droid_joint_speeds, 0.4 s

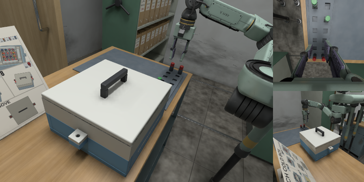R joints 104 106 -69 112 -66 102 -77, 523 -283 952, 0 1 -100, 100 3 0, 36. Torso joints 580. Base. Camera 382 494 1260, 31 -75 -58, -87 -47 13

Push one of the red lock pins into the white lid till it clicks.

[0.15, -0.14, -0.27, -0.34, -0.30, -0.07, -0.60, 0.70, -0.001, 0.000, 0.000, 0.000]
